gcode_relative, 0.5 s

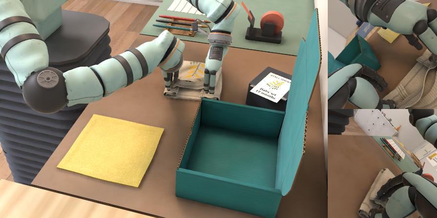R 432 -68 41, 0 7 -100, -3 100 7, 26, tips 13 20 104, 18 59 105, 4 58 105. L 542 -56 45, 0 5 -100, -7 100 5, 27, tips 12 -20 105, 18 -59 106, 4 -59 105. Base. Camera 657 -894 642, -22 74 -63, 96 28 0

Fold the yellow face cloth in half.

T1 G91 G1 X0.7 Y-24.9 Z0.7 A-3.3 B0.0 C0.0 S26.1
T2 G91 G1 X1.6 Y-22.3 Z0.0 A-3.8 B0.0 C-0.1 S26.4
